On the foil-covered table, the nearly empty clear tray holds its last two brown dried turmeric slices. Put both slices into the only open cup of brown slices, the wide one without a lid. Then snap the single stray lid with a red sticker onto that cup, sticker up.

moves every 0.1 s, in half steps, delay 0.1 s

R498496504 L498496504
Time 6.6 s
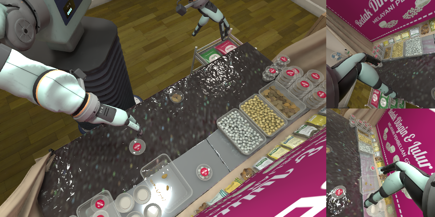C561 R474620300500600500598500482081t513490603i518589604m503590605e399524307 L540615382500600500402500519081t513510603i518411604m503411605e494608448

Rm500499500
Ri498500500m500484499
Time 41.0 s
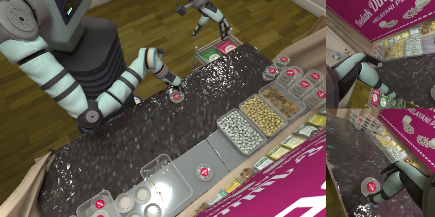C561 R514676373509599513586499449047t513499604i512580605m506537562e440642323 L540615382500600500402500519081t513510603i518411604m503411605e494608447

R470472522482500513500
R481484514489500508500e505508528
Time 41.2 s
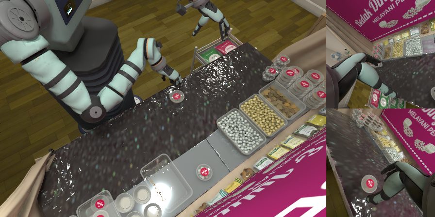C561 R510672375503600505586500449048t513498603i512580605m506537562e441643328 L540615382500600500402500518081t513510603i518411604m503411605e494608447

Re507500508
hold
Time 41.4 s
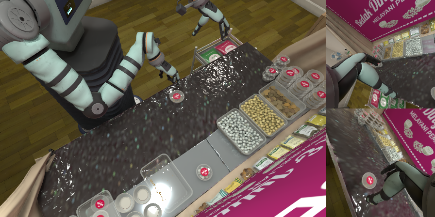C561 R508670377500600501586500449048t513498604i512580605m506537562e441645332 L540615382500600500402500518081t513510603i518411604m503411605e494608447

hold
hold
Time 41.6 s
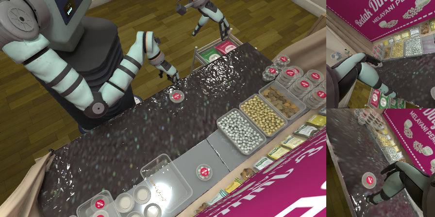C561 R508671377500600501586500449048t513498604i512580605m506537562e442645332 L540615382500600500402500518081t513510603i518411604m503411605e494608447

hold
hold
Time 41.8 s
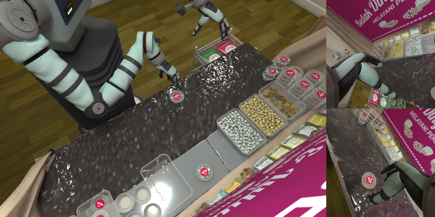C561 R508671377500600501586500449048t513498604i512580605m506537562e442645332 L540615382500600500402500518081t513510603i518411604m503411605e494608447

R496498500
hold
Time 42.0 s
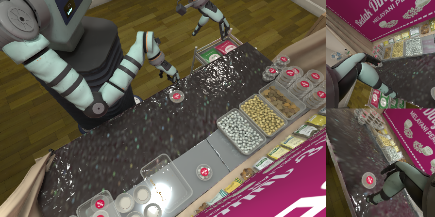C561 R508671377500600501586500449048t513498604i512580605m506537562e442645332 L540615382500600500402500518081t513510603i518411604m503411605e494608447

hold
hold
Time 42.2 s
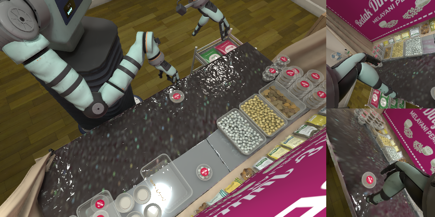C561 R507671377500600501586500449048t513498604i512580605m506537562e441645332 L540615382500600500402500519081t513510603i518411604m503411605e494608447

hold
hold
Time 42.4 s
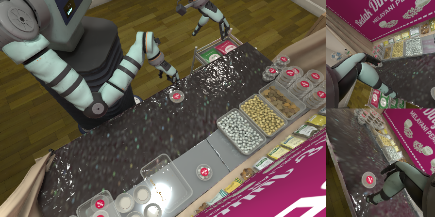C561 R507671376500600501586500449048t513498604i512580605m506537562e441645332 L540615382500600500402500518081t513510603i518411604m503411605e494608447

hold
hold
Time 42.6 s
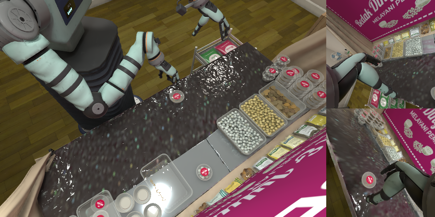C561 R507671376500600501586500449048t513498604i512580605m506537562e441645332 L540615382500600500402500518081t513510603i518411604m503411605e494608447

hold
hold
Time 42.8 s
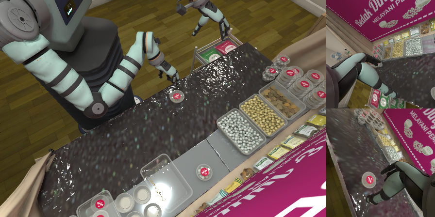C561 R507671376500600501586500449048t513498604i512580605m506537562e441645332 L540615382500600500402500518081t513510603i518411604m503411605e494608447

hold
hold
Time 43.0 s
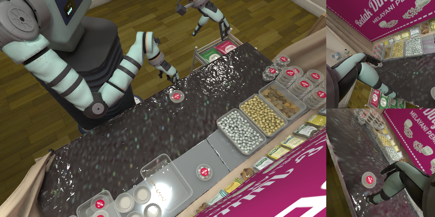C561 R507671376500600501586500449048t513498604i512580605m506537562e441645332 L540615382500600500402500518081t513510603i518411604m503411605e494608447

hold
hold
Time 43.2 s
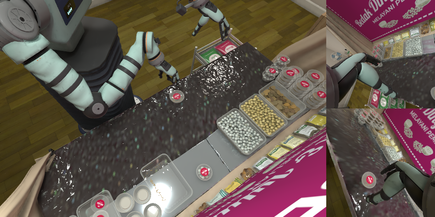C561 R507671376500600501586500449048t513498604i512580605m506537562e441645332 L540615382500600500402500518081t513510603i518411604m503411605e494608447

hold
hold
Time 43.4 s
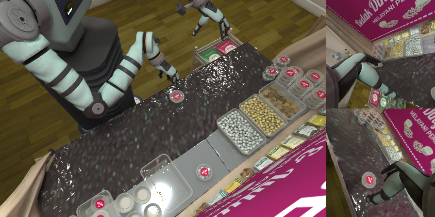C561 R507671376500600501586500449048t513498604i512580605m506537562e441645332 L540615382500600500402500518081t513510603i518411604m503411605e494608447

hold
hold
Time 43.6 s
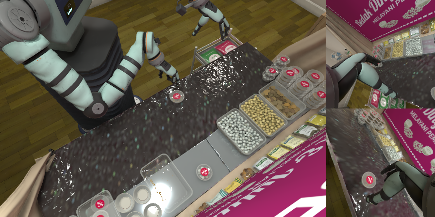C561 R507671376500600501586500449048t513498604i512580605m506537562e441645332 L540615382500600500402500519081t513510603i518411604m503411605e494608447

hold
hold
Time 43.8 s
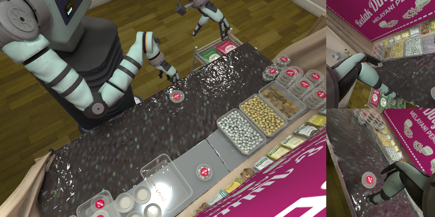C561 R507671376500600501586500449048t513498604i512580605m506537562e441645332 L540615382500600500402500518081t513510603i518411604m503411605e494608447

done
